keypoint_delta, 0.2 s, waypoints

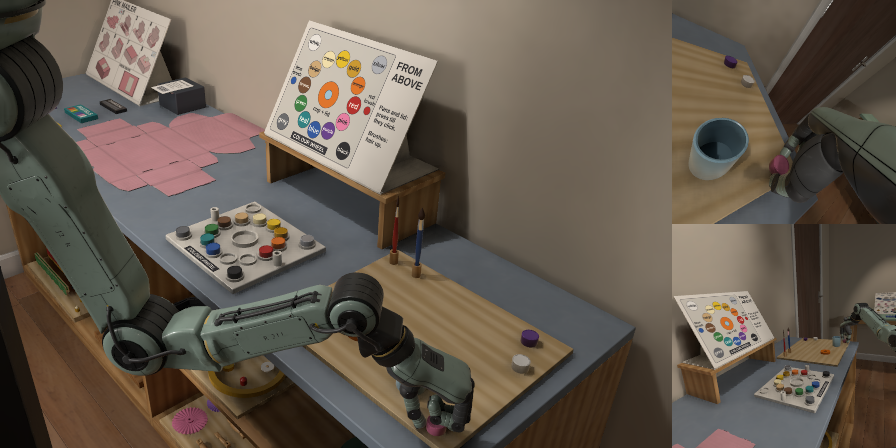R 170 798 748, 4 100 -1, 99 -4 -12, 17, tips 20 31 148, 20 81 150, 8 53 89, -13 49 79. Base. Camera 831, 1 51 86, 100 -2 0

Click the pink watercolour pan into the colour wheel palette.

R500501500505499500496500501t499503500i500496500m500500500r500500500
